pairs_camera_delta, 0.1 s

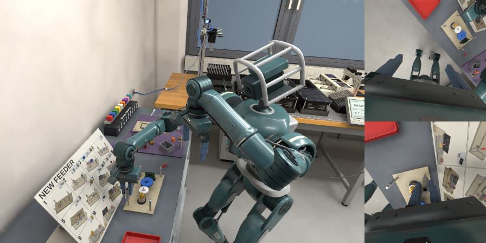R -229 291 966, -5 87 48, -99 -11 10, 19. L 38 84 770, -5 87 48, -41 -46 79, 110. Base. Camera 824, 5 -87 -48

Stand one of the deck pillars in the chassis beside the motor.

R: position x=+1 y=+5 z=+3 grip=-19 | base forward=+0 left=+0 turn_left=+0.0
